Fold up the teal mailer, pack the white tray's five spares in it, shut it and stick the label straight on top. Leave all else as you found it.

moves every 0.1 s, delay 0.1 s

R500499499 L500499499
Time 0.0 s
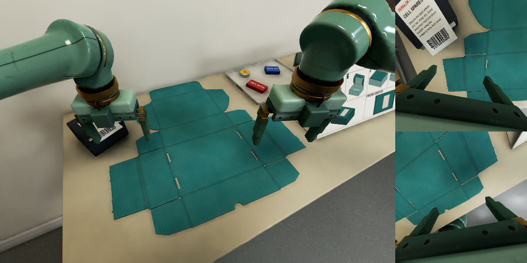C548 R545579315503600500600497508110e613532289 L452588322500600500599500510110e392541285 E496548

E490497
E466490
R500500500 L500500500 E432480
E401470
E382464
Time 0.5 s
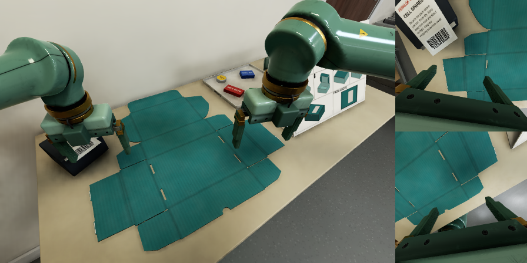C545 R530580321503600501597497525110e601533308 L437589312500600500596500527110e385541265 E486545

E380463
E396468
E426478
hold
hold
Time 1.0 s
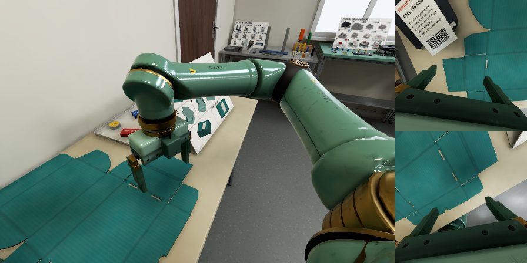C535 R479583322502600502569497572110e546536348 L404593265500600500567500574110e384545198 E454536

hold
hold
hold
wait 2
B500497502
B499490508
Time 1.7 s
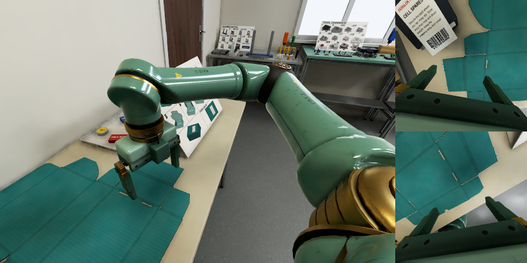C535 R475583321502600502566497575110e542537350 L403593262500600500565500576110e385545194 E452535

B499479516
B498468523
B498459530
B498452535
B498447539
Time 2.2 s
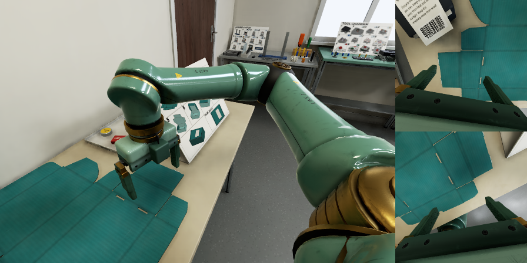C535 R475583321502600502566497575110e542537348 L403593262500600500565500576110e383545194 E452535

B498445540
B498445540
B498448538
B498453534
B498460529
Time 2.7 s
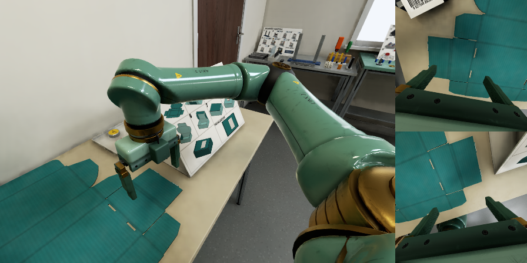C535 R475583321502600502566497575110e542537349 L403593262500600500565500576110e385545194 E452535

B498469522
B499479515
B499491507
hold
hold
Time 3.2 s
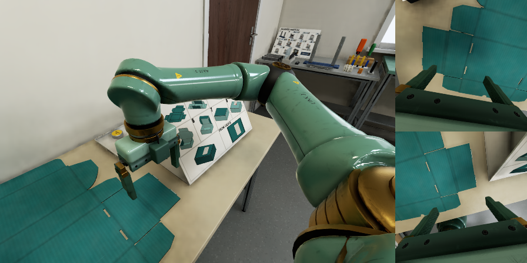C535 R475583321502600502566497575110e542537349 L403593262500600499565501576110e385545193 E452535

hold
hold
E507502
E528509
E560519
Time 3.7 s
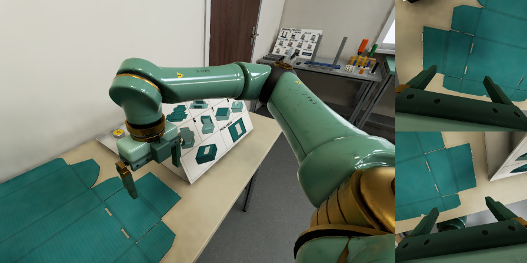C535 R477583321502600502568497574110e544537349 L403593264500600500566500575110e385545196 E453535

E593529
E617536
E627539
E620537
E597530
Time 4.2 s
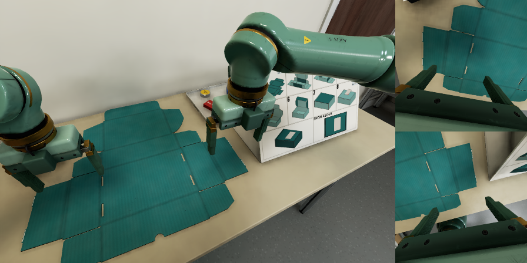C546 R533579320503600501597497522110e604533305 L440589314500600500597500524110e386541269 E487546

E563520
hold
hold
hold
hold
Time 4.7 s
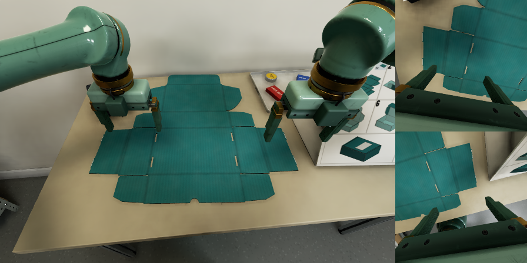C550 R551578312503600500600497501110e617532281 L459588326500600500600500503110e397540293 E500550

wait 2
R496502502500501500500 L501501497500504500470
R492504504 L502502494500508500500
R488507507500502500500 L504504490501512500500
R485510509500503500500 L505505487501516501500
R483510509500504500500 L505506487501517501500
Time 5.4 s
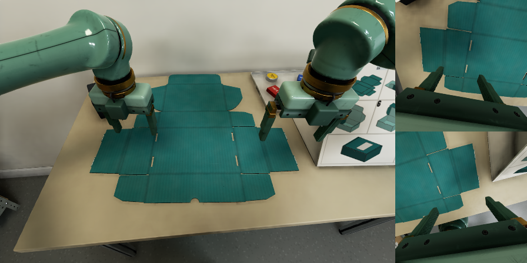C550 R547581314503600499600497498110e613533286 L460589323499600501599501488080e397542293 E500550

R482510509501504500500 L505506487501517500500
R482510509501503500500 L505506486500517500500
R483510508500503500500 L505505487500518501500
R483510509500503501500 L505506487501518501500
R482510509501503501500 L505507487501517500500e502512499
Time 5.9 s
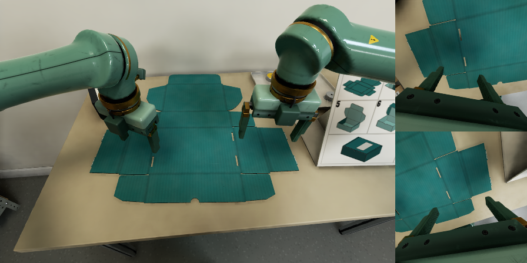C550 R539586319504600499600496492110e606536291 L463592318499600502591502459080e397545293 E500550

R482510508501504500500 L505506486500517500500
R483510508500504500500 L505506486500517501500
R482510509500503500500 L505506486501517501500
R482510510501503500500 L505505487501517500500
R482511509501503500500 L504505487500517500500
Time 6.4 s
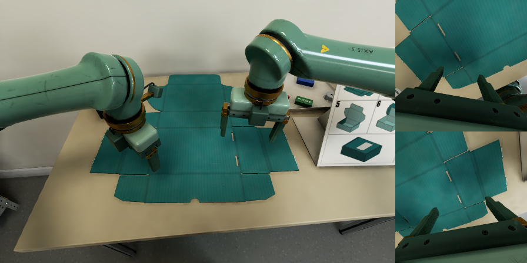C550 R529592324503600499599496485110e596539297 L466596311498600504573504432080e398550293 E500550

R483511509500503501500 L504506487500517501500e503511499
R483510510500503501500 L504506486501517501500
R482509510501503500500 L505506486501517500500
R483510508501503500500 L505507487500517500500
R485513507501503500500e485512505 L505508488500517501500
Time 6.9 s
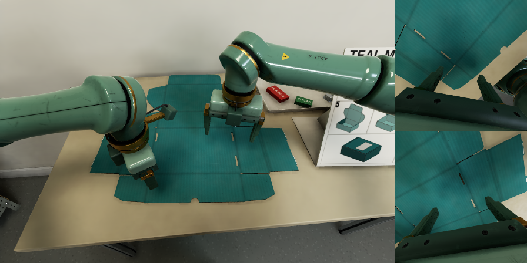C550 R519598330503600499598497479110e586543302 L469600304499600506547505412080e399556293 E500550

R489516506 L507510488501517501500
R491519505500501500500 L508513489501517501500
R493518503 L509516493500516501500e509521497
R496517501 L509517497500514500500
R497514501 L508516499500511500500
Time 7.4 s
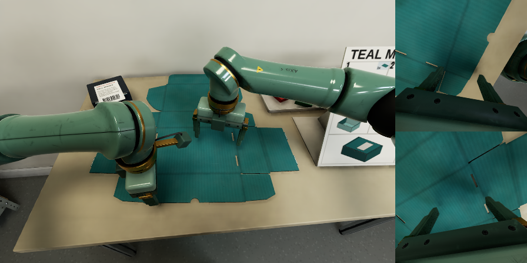C550 R513607333504600499597496476110e580549303 L473606299500600506516506401080e403563292 E500550

R497510501 L507512499500508501500
R499505500 L504506499
R500501499
hold
hold
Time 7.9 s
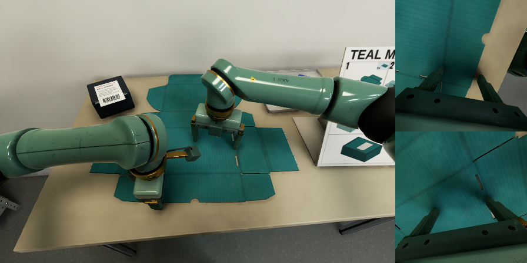C550 R512612333503600499597496476110e578552303 L476611299500600506504506400080e406569291 E500550

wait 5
R500500499
R500503499
R501506500
R500507500
R500507500
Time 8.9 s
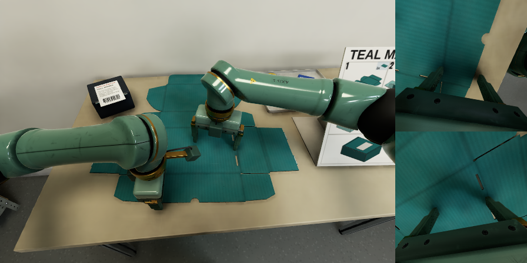C550 R512613333503600499597497476110e578552303 L476611299500600506504506400080e406569292 E500550

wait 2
R501508500
L500501501
L500502501
L500502500
hold
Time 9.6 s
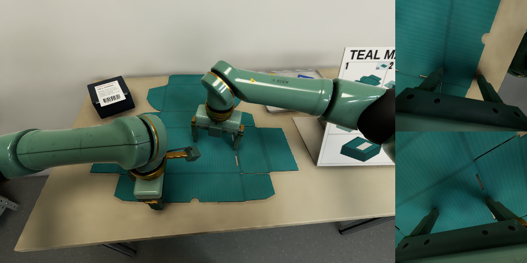C550 R512613333503600499597497476110e578552303 L476612299500600506504506400080e406570291 E500550

L499501500
L499502501
L500502501
hold
L500502501
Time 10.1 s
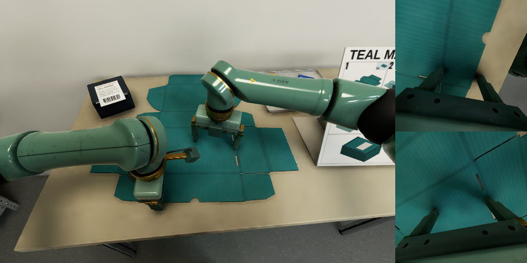C550 R512613333503600499597497476110e578552303 L476613299500600506504506400080e405570291 E500550

L500502501
L500502500
L500500500
hold
L500500501
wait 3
L500500502
L500500504
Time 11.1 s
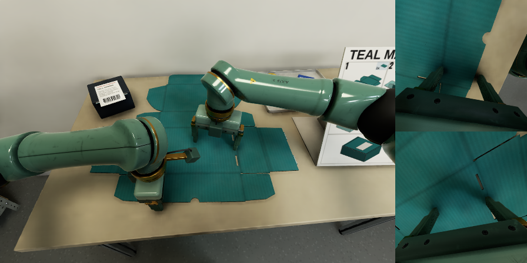C550 R512613333503600499597497476110e578552303 L476613299500600506504506400080e405571291 E500550

L501500505
L501500504
L500500503
L499500503
hold
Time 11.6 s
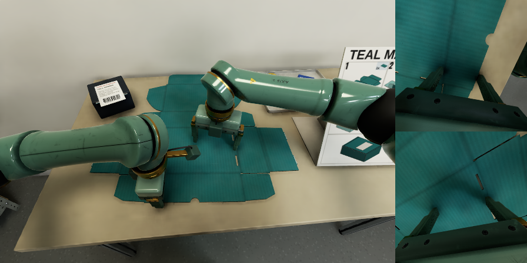C550 R512613333503600499597497476110e578552303 L476613301500600506504506400080e406571291 E500550

L500500502
L500500502
L500500502
L500500503
hold
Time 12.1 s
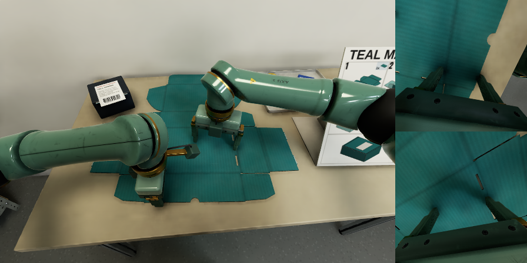C550 R512613333503600499597497476110e578552303 L476613301500600506504506400081e405571291 E500550

R500508500500500500500 L500500501500500500500
hold
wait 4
L501500502501500499500
hold
L501500503
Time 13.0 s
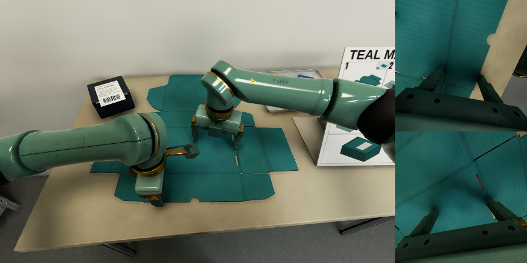C550 R512613334503600500597497476110e578552303 L476613302500600506504506400081e405571291 E500550

L500499504
L500498504
L501497503
L501495502
L501494503
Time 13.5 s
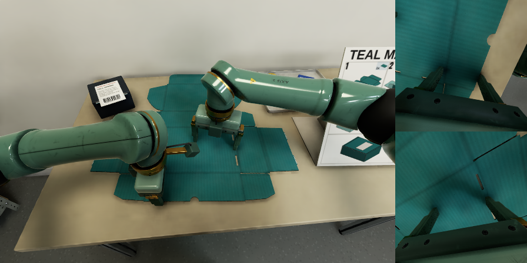C550 R512613334503600500597497476110e578552303 L476612302500600506503506400081e405570291 E500550

L500493503
L500492501
L500491502
L500491503
L500491504
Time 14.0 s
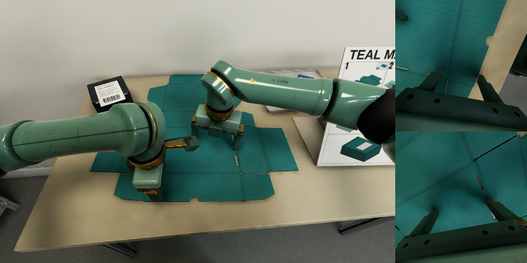C550 R512613334503600500597497476110e578552303 L476607303500600507504507400080e405566293 E500550

L500491504
L500491504
L500492504
L500492506
L500492506
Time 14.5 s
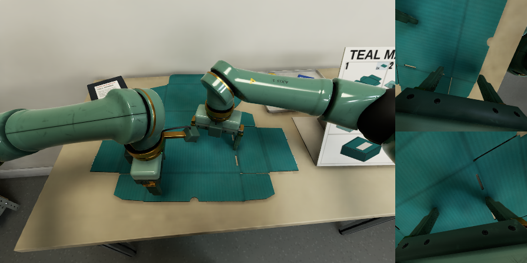C550 R512613334503600500597497476110e578552303 L476603305500600507504507400080e405562295 E500550

L500492507
L500493508
L500494507
L500495506
L500497504
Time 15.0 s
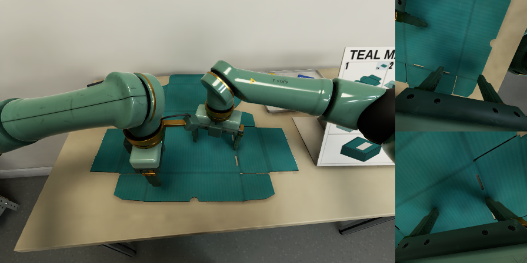C550 R512613334503600500597497476110e578552303 L476599309500600507504507400080e406559296 E500550

hold
hold
L501504496
L502509491e502509498
L502515486500500501500
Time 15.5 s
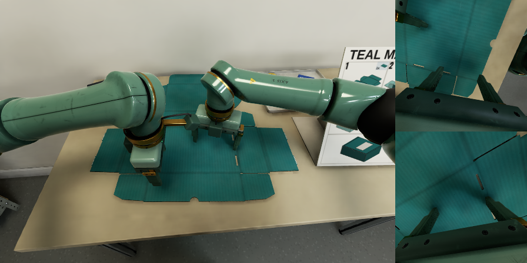C550 R512613334503600500597497476110e578552303 L476600308500600507504507400080e406558296 E500550

L502519483
L503521486
L502521491
L501517495e501517493
L500512498
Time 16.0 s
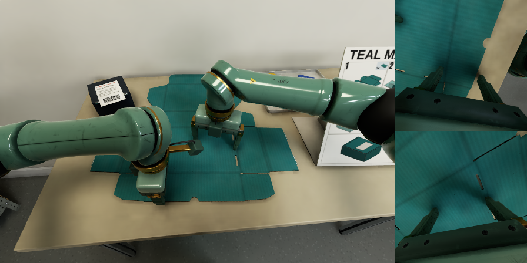C550 R512613333503600500597497476110e578552303 L478610301499600507504507400080e407566294 E500550

L500507499
hold
hold
L500500501
hold
R500510499
R500511499
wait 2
R501512499
R501513499 L500501501
L500502501
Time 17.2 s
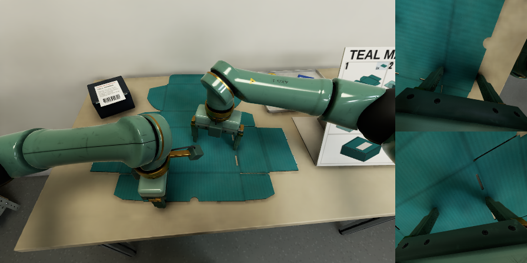C550 R512613334503600500597497476110e578552303 L478613301500600507504507400080e407570292 E500550

L500503500
hold
L500500501
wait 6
L500501503
L500501505
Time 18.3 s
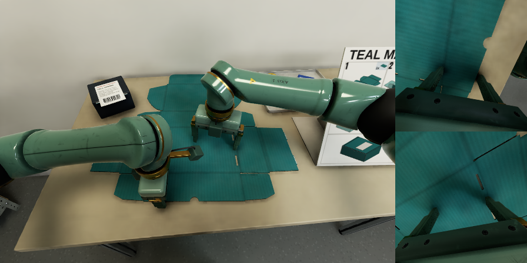C550 R512613334503600500597497476110e578552303 L478613301500600507504507400080e407570292 E500550

L500501506
L500501505
hold
L500501503
L500501504
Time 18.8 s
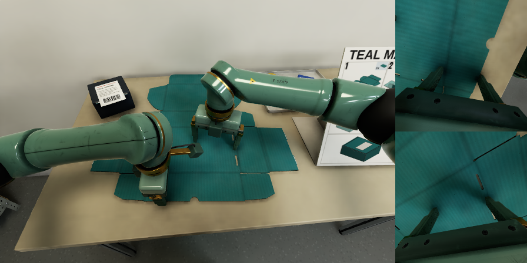C550 R512613334503600500597497476110e578552304 L478613302500600506504506400081e407570292 E500550

hold
hold
L500500504
R500514499 L500500505
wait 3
L500499505
L500498505
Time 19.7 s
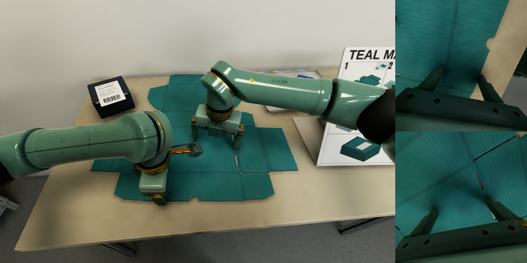C550 R512613334503600500597497476110e578552304 L478613303500600506503506400081e407570292 E500550

L501498504
L501497504
L501497505
L501497505
L501496505
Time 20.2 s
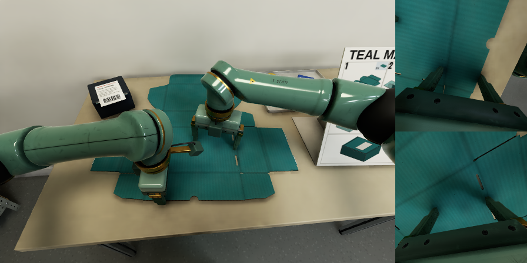C550 R512613334503600500597497476110e578552304 L478612303499600506503506400082e407569293 E500550

L501495505
L501495505
L501495505
L501495505
L501495505
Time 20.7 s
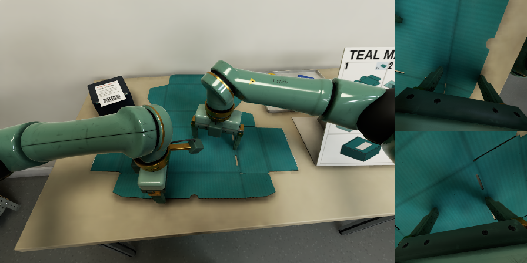C550 R512613334503600500597497476110e578552304 L478610303499600506503506400081e407567294 E500550

L501496505
L501497505
hold
hold
hold
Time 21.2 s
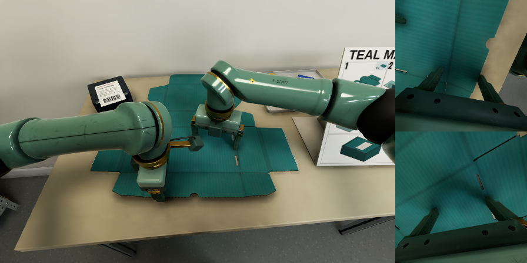C550 R512613334503600500597497476110e578552304 L478609303499600506503506400081e407566294 E500550

L501497505
L501496506
L501494508
L501493509
L501493509
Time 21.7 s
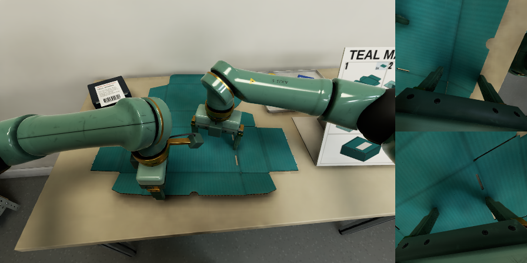C550 R512613334503600500597497475110e578552304 L478607304499600506503506400082e407565295 E500550

L501493510
L501492511
L502492511
L502493511
L501493511
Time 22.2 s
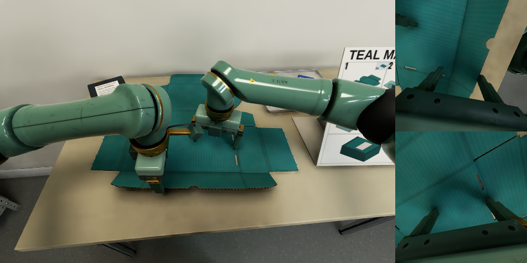C550 R512613334503600500597497475110e578552304 L478602307499600505503505400082e408560297 E500550

L501494511
L501494511
L501494511
L501495510
L501497509
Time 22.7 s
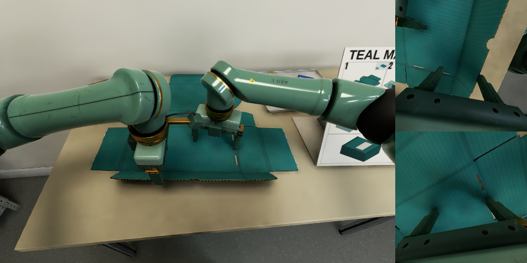C550 R512613334503600500597497475110e578552304 L477599310499600505503505400081e408557298 E500550

L501498508
L501499506
hold
hold
L501498500
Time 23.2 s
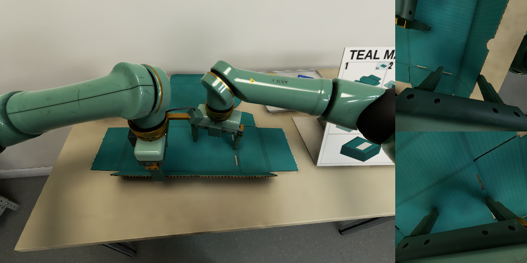C550 R512613334503600500597497475110e578552304 L478598311499600506503506400081e408557298 E500550

L500497496
L500499492
L500504489
L500509490
L500512491
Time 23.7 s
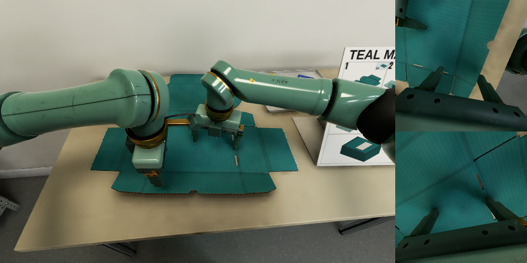C550 R512613334503600500597497475110e578552303 L478598307500600507504507400080e407556298 E500550

L500513491
L500514492
L500512495
L500509497
L500505499
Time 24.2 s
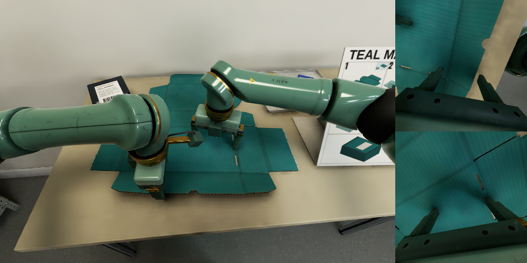C550 R512613334503600500597497475110e578552303 L478605302500600507504507400080e407561296 E500550

L500502500499500500500
hold
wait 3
L499501502
hold
hold
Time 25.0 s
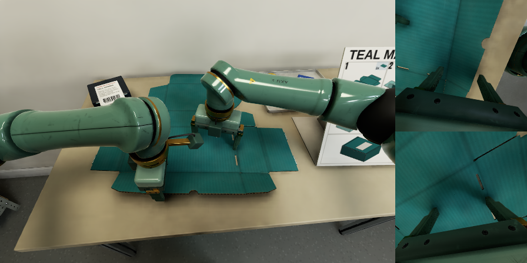C550 R512613334503600500597497475110e578552303 L477606302500600506504506400080e407562296 E500550

hold
L498505502500501500500e498509495
L496510503
L497511504500501500500
L499509504
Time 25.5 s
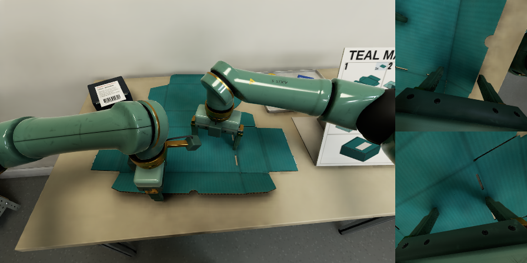C550 R512613334503600500597497475110e578552304 L476609303500600506503506400080e406565294 E500550

L500504505
L500500505
L501495506
L501491507
L501489509
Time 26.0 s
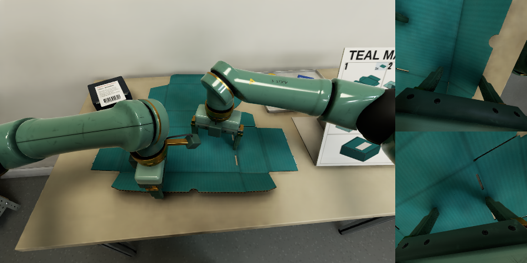C550 R512613334503600500597497475110e578553304 L476609305500600506502506400081e406566294 E500550

L501488511
L501487514
L500487517
L501488519
L501490521
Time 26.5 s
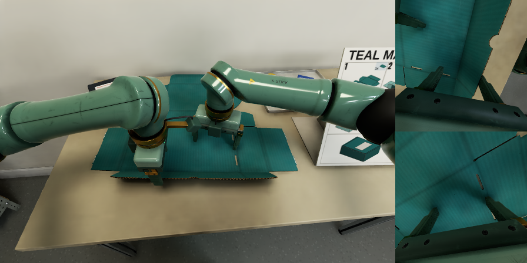C550 R512613334503600500597497475110e578553304 L476602311500600506502506400081e407560296 E500550

L500492523
L500494524e504501503
L500497523
L501499521
L500501519
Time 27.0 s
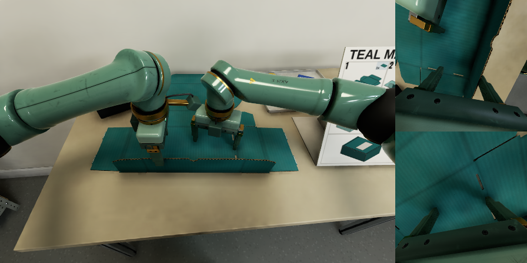C550 R512613334503600500597497475110e578552303 L477598323500600505502505400081e409558298 E500550

L500503517
L500504515
L500505513
L500505512
L500505510
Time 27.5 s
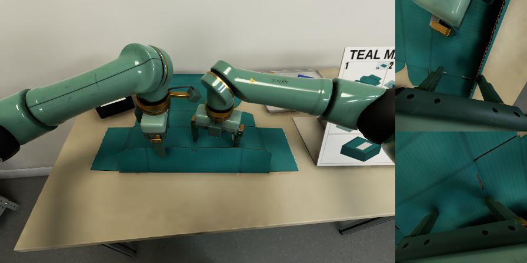C550 R512613334503600500597497475110e578552303 L477599329500600505502505400081e411559298 E500550

L500503507
L500502504
hold
hold
L500499497
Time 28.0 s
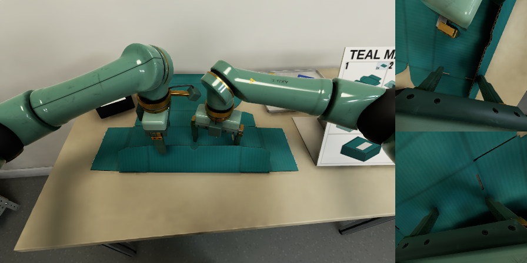C550 R512613334503600500597497475110e578552304 L477600331500600506502506400081e412560298 E500550

L499497493
L499496489
L499496487
L500497486
L500498485e496500498
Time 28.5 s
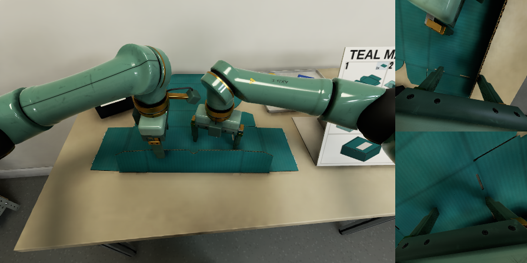C550 R512613334503600500597497475110e578552304 L476598325500600506502506400080e410558298 E500550

L500499485
L500500486
L500500489
L500500493
L500501497
